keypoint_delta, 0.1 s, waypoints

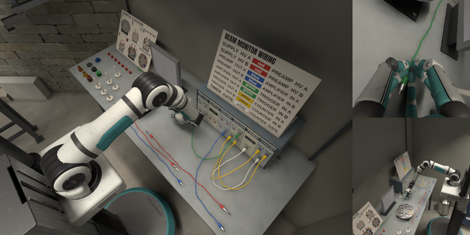R -61 1041 741, -39 69 61, 92 22 34, 13, tips 0 -15 146, 14 -4 147, 9 12 147, -8 12 147, -14 -5 147. Base. Camera 1064, -6 82 56, 100 7 0

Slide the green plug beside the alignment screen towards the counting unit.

R506500498491499494498501499t500500501i500500500m500500500r500500500l498501501 B500500500
